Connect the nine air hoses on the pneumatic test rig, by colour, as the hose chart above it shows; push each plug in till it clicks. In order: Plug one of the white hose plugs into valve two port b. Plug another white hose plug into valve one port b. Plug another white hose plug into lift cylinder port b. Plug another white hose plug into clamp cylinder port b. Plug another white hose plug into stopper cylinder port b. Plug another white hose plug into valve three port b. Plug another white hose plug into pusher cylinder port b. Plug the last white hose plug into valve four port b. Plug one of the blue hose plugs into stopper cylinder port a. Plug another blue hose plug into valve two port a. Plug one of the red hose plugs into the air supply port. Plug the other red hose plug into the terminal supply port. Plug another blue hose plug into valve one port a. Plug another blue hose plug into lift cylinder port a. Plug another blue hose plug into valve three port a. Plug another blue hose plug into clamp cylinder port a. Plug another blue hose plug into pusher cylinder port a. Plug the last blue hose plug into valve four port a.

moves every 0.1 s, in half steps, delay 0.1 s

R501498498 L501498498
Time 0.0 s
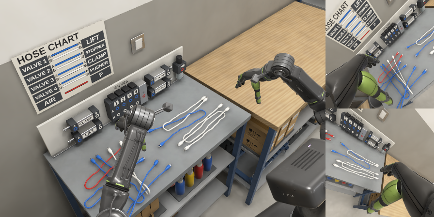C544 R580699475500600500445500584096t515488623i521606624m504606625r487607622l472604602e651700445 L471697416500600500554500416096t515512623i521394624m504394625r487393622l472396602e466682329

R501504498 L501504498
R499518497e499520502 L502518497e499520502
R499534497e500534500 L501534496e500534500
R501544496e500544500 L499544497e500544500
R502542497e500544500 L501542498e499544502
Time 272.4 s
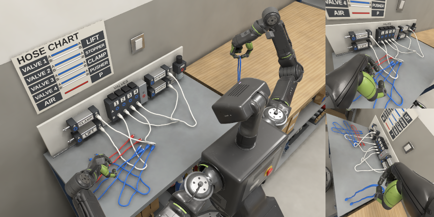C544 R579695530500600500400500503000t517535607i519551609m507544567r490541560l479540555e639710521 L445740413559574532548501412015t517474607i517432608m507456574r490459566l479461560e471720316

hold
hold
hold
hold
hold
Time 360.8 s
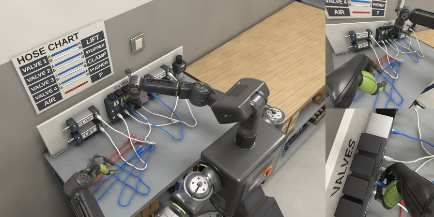C544 R441760519428569496558564550002t516535607i518558609m507546563r490543555l478542550e535715494 L444740413559574532548500412014t515473625i515432625m506456575r490460566l479461559e470720316

R503492495
hold
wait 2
Lt500505500i499495501
Lt500516502i499482502
Lt500528501i499473501
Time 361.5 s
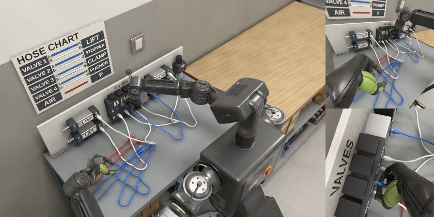C544 R441760519427568496558564550002t517535607i518558609m507546563r490543555l478542550e536715495 L444740413559574532548500412017t515475625i515430626m506456575r490460566l479461559e471720316

Lt500531498i500468497
Lt501525496i501478496
hold
hold
Lt500502500
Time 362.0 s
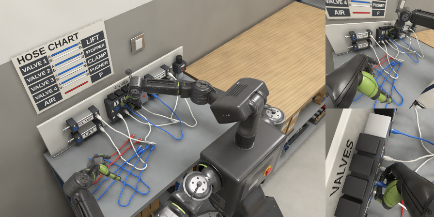C544 R441760519427568496558564550002t517535607i518558609m507546563r490543555l478542550e536715495 L444740413559574532548500412071t515511623i515395624m506456575r490460566l479461559e471720316

hold
hold
hold
hold
R504494498t502513492i503485491 L500500500499494502500
Rt501505498i501494498 L496502499497486505500t500495502i500510502
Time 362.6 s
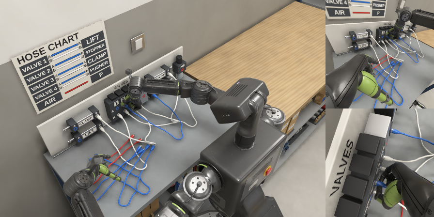C544 R441760519427568496558564550002t517535607i518558609m507546563r490543555l478542550e536715495 L444740413559574532548500412072t515512623i515394624m506456575r490460566l479461559e471720316

Rt500499500i500501500 L488510499493470507500t500488501i500517499
Rt500496501i500503500 L480516501490454510500t500489501i500516497
R507490497t500495501i500504499 L472522502487442513500t500488500i500513490
R513486495t500491500i499508498m500499505r500498504l501498502 L466528503484434513500i501512484
R528472490500498500500t500494499i499507497m500498507r500499503l501498505 L466530508482430512500t500497498i501511487
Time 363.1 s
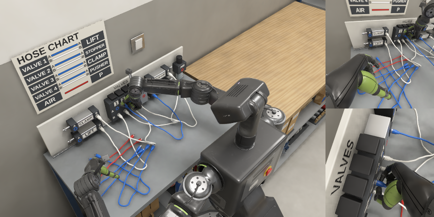C544 R441759519427568496558564550009t517531608i518564610m507546563r490543555l478542550e537715497 L437745414537582544578498438047t515498625i515416618m506456575r490460566l479461559e476720312

R542456488501496498500t500497499i499506498m500498507r500498507l501497505 L466530511480430511500t500494494i501510492
R556444492504490498500i499501499m500500506r500499504l500499505 L465532512479430510500t501489486i501510498
R570442497507482497500i500498501m500500504 L463532511477430506500t500489484i500505500
R588450507512470496500m500500503r500500502l500500503e585474570 L460528512477428501500t500491487i500505500
R602462514517460497500r500500502 L460524512477428501500t500491494i500502500
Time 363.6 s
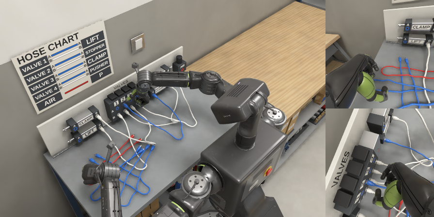C544 R455746516428569492552561559015t517526607i517569608m507544573r490541562l478539557e553709513 L425754416503592540600497498026t516485610i517430608m506456575r490460566l479461559e463717324

R612476516519454496500r500500502 L462528510477428499500t501490498e428488606
R617486517519450496500m500500501r500500502l500500501 L462532510477430494500t500499499i500503499m500500499
R617490517519448496500r500500502 L464540510480438494500t500496498i501508497m500500497r500500498l500500498
R620492517521448498500e572508523 L473546508481446492500t501498500i500499500m499500500r500500501l501500500e464502592
R621492515521448502500e641514524 L482536505487462494500t501497500i500498501m500500501r500500501l500500501e475500565
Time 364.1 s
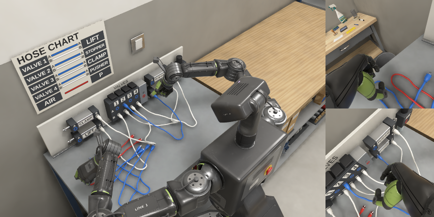C544 R485741521437574475521546586014t517527607i517568608m507543574r490541565l478539559e586709529 L414764418488597519582499557015t516477606i518437606m506456573r490460565l478461558e448715350

R621496518519448508500e655512511 L490520500494478498500t501498501r500500501
R626494518519448508500 L498508499t500499500
R621494515519448508500 L503498499498498499500
R617498517518450510500
R616498519516450511500
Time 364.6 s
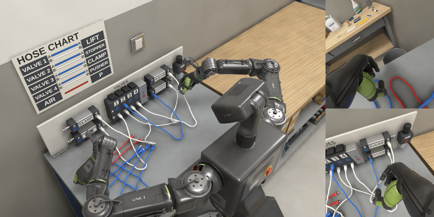C544 R518740525447576462474529592014t517527607i517568608m507543574r490541566l478539559e628714526 L412768418488598513572500569014t517474606i518433608m506456574r490460566l478461560e446716355

R617496517515450513500
R618496515514448515500
R614496515513448516500
R611498515511450515500
R601498516510454514500
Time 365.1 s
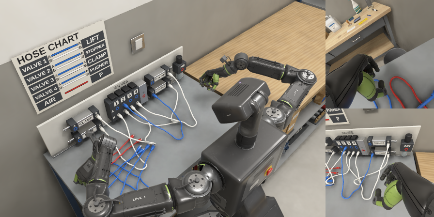C544 R549739529458575450432511573014t517527607i517568608m507543574r490541566l478539559e658716508 L412768418488599513573500569014t517474606i518433608m506456574r490460566l478461560e446716355

R593498513509458516500
R565498508507470512500
R538500504503482507500
R517500500501490503500
hold
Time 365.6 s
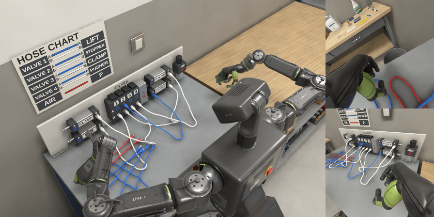C544 R568739532465574443414499552014t517527607i517568608m507543574r490541566l478539559e664715501 L412768418488599513573500569014t517474606i518433608m506456574r490460566l478461560e446716355

hold
hold
hold
R498498499
R497500498 L497500498
hold
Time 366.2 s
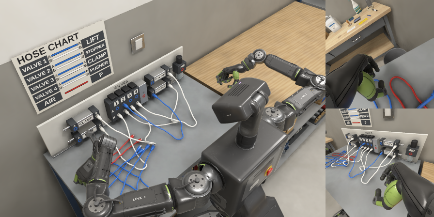C544 R567739532465574443414499551014t517527607i517568608m507543574r490541566l478539559e664715502 L412769418488599513573500569014t517474606i518433608m506456574r490460566l478461560e446716355

hold
hold
L499508502t500499500i500501500
L495520504498500499500t500497499i500503499m500500498r500500498l501500498
L489534509495500497500t500499500i500501500m499500500r500501500l501500500
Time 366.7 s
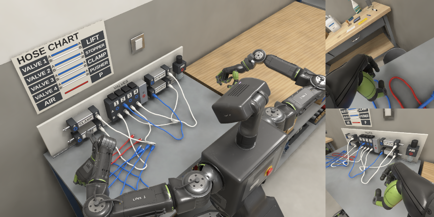C544 R567739532465574443414499551014t517527607i517568608m507543574r490541566l478539559e664715502 L411771419489599512572500569013t517473606i518434608m506456574r490460566l478461560e446717356

L483542515496500495500t500497499i500503499m500500499r500500499l501500499
L483548515496500495500t500500501i500501500m500500501r500500501l500500501
L485546511495500497500t500498499i500503499m500500499r500499499l500500499
L491540506t500499501i500501501m500500501r500500501l500500501
L497530501t500499500i500502500m499500500r499500500l500500499
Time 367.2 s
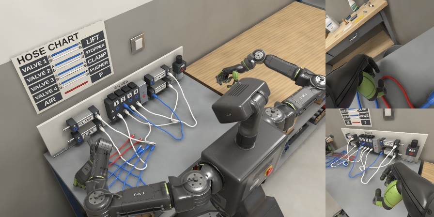C544 R567740532465574443414499551014t517527607i517568608m507543574r490541566l478539559e664715502 L407783422493599508572500569009t517470606i518437607m506457573r490460565l479461559e444721363

L501520498t500501501i500499501m500500501r500500501l500500501
L501514498t500499500i500499500
L501506498i500499500
hold
Lt500495500i500505500
hold
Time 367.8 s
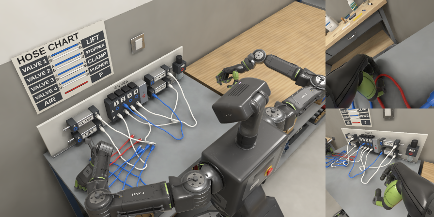C544 R567740532465574443414499551014t517527607i517568608m507543574r490541566l478539559e664715502 L407787422492599508572500569008t517469606i518436607m506457574r490460566l479461560e444722363

hold
Li500505500
hold
Lt500499500i500504500
Lt500498500i500504500
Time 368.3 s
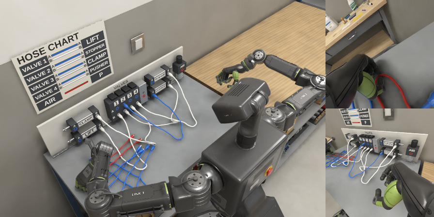C544 R567740532465574443414499551014t517527607i517568608m507543574r490541566l478539559e664715502 L407787422492599508572500569000t517465606i519443607m506457574r490460566l479461560e444722363

Li500504500
Lt500497500i500504500
Li500504500
Lt500497500i500505500
L501498498t501496500i501505499
